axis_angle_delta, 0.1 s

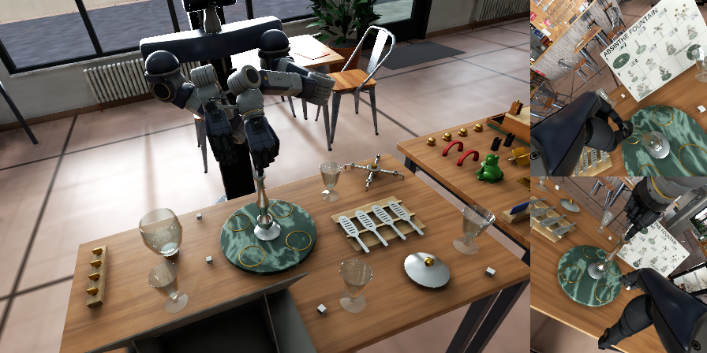R 421 -74 226, 0 0 -100, 100 0 0, 96, tips 15 -12 123, 21 106 124, 4 106 125, -13 107 122, -28 104 102. L 606 -21 260, 3 -2 -100, -100 -2 -3, 0, tips 18 -37 124, 16 -57 125, 7 -46 63, -10 -43 56, -22 -42 50. Base. Camera 1288 -164 765, -78 18 -61, 30 95 -10

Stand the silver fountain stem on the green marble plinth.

right position: 0.0 0.0 0.0; rotation: 0.39 -0.90 0.21 0.1
left position: 0.0 0.0 -0.1; gripper: 0.1; thumb: 0.3 -3.4 -1.8; index: 0.7 3.5 -2.1; middle: 0.0 0.0 0.0; ring: 0.0 0.1 0.0; little: 0.0 0.0 0.0
